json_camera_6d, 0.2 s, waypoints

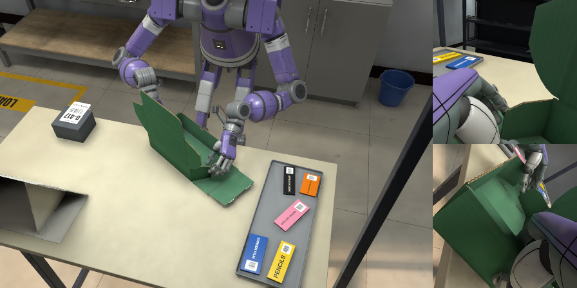R -217 -38 1496, -19 84 51, 73 47 -50, 3, tips 17 37 123, 20 55 125, 3 55 125, -12 56 121. L -21 79 1372, -60 72 35, -28 -60 75, 31, tips 15 -24 124, 21 -70 125, 4 -70 125, -13 -70 122. Base. Camera 1916, -2 -67 -74
{"right": {"position": [-0.217, -0.038, 1.496], "rotation": [0.658, -0.277, 0.701, 0.728, 0.474, -0.496], "gripper": 0.003, "thumb": [0.017, 0.037, 0.123], "index": [0.020, 0.055, 0.125], "middle": [0.003, 0.055, 0.125], "ring": [-0.012, 0.056, 0.121]}, "left": {"position": [-0.021, 0.079, 1.372], "rotation": [-0.749, -0.354, -0.560, -0.279, -0.599, 0.751], "gripper": 0.031, "thumb": [0.015, -0.024, 0.124], "index": [0.021, -0.070, 0.125], "middle": [0.004, -0.070, 0.125], "ring": [-0.013, -0.070, 0.122]}, "base": [0.000, 0.000, 0.000]}

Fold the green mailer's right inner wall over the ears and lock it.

{"right": {"position": [-0.217, -0.038, 1.497], "rotation": [0.660, -0.276, 0.699, 0.726, 0.476, -0.497], "gripper": 0.000, "thumb": [0.021, 0.064, 0.110], "index": [0.020, 0.039, 0.117], "middle": [0.004, 0.046, 0.120], "ring": [-0.012, 0.054, 0.120]}, "left": {"position": [-0.021, 0.079, 1.372], "rotation": [-0.749, -0.354, -0.560, -0.279, -0.599, 0.751], "gripper": 0.030, "thumb": [0.015, -0.024, 0.124], "index": [0.020, -0.068, 0.125], "middle": [0.004, -0.070, 0.125], "ring": [-0.013, -0.070, 0.122]}, "base": [0.000, 0.000, 0.000]}
